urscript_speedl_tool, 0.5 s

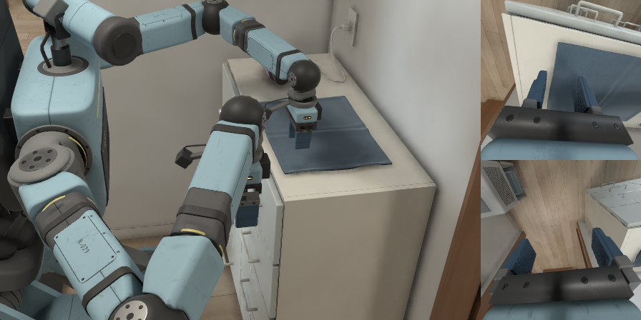R 12 646 838, 0 100 0, -18 0 98, 94. L 161 767 1262, 0 100 0, -20 0 98, 45. Camera 1729, 1 55 83, 100 -2 0

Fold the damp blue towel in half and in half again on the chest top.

speedl(in_tool([0.000, 0.000, 0.000, 0.00, 0.00, 0.00]), a=5) # right
rq_move(0) # right
speedl(in_tool([-0.039, -0.009, 0.150, 0.00, 0.00, 0.02]), a=5) # left
rq_move(134) # left
